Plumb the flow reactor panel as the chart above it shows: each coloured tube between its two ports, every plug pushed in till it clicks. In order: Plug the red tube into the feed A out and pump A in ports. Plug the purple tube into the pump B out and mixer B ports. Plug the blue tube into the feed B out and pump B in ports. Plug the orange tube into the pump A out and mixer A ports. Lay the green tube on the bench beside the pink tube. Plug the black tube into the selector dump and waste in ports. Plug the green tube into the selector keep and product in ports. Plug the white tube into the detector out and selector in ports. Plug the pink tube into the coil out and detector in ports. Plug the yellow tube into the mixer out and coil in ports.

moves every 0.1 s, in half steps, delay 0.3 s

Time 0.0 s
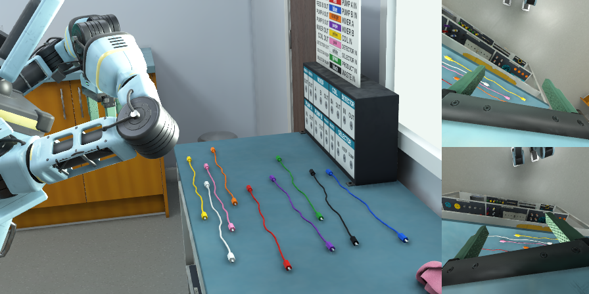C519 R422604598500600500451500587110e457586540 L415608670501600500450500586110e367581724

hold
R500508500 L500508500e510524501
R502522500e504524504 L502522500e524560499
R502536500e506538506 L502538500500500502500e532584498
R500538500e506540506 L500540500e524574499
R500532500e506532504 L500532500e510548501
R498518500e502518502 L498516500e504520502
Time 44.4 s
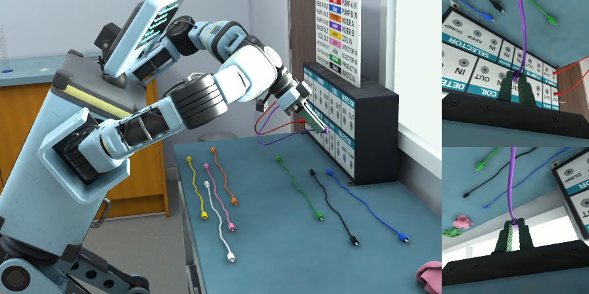C519 R552619627562577483526500597013e480582570 L541619702556576533449501586013e464573745

B500536500
B500534500
B501532500
B501530500
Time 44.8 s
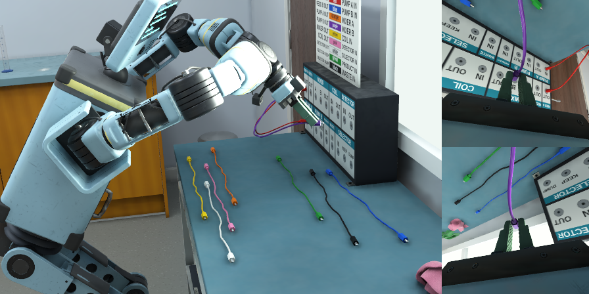C519 R550619644562577483526500597013e478582587 L540619718556576533449501586013e462573761

B501528500
B501525500
B500522500
B500519500
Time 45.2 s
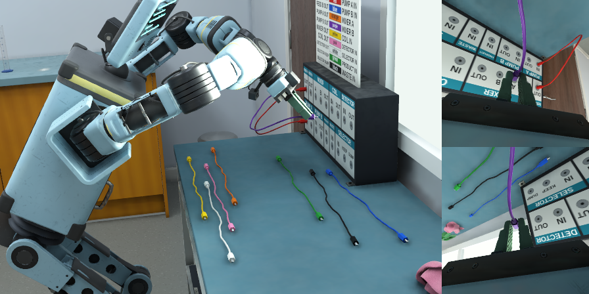C519 R548619658562577483526500597013e477582601 L538619733556576533449501586013e461573776

B500515500
B500511500
B500508500
L500500498
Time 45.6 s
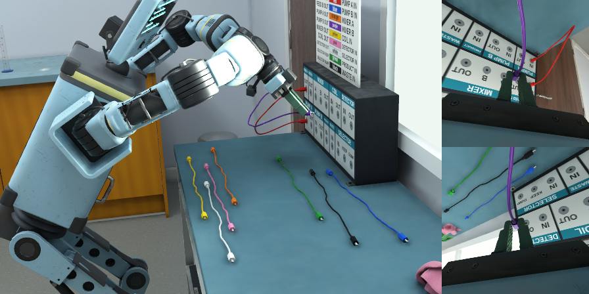C519 R547619668562577483526500597013e475582611 L537619743556576533449501586013e460573786

hold
hold
hold
hold
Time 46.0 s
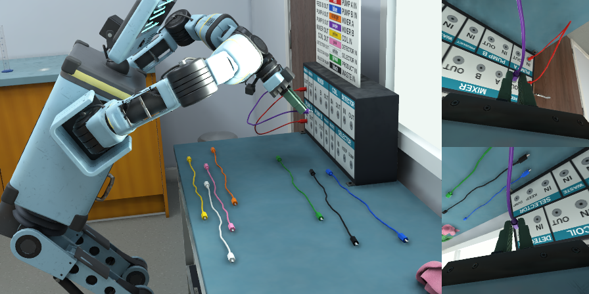C519 R546619672562577483526500597013e475582615 L536619747556576533449501586013e459573789

R500500506500496500500 L506514496500504500500
R501502512500490500500 L517532491500510500500
R503504522500482500500 L529558483500518500500
R502506534500474500500 L537576476500526500500
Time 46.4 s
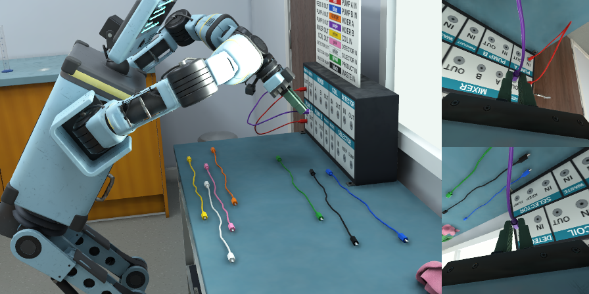C519 R546619672562577483526500597013e475582615 L536619746556576533449501586013e459573789

R502506538500470500500 L542586472500530500500
R500506538500470500500 L542588472500530500500
R500506538500470500500 L539586474500528500500
R500504534500474500500 L537576476498526500500
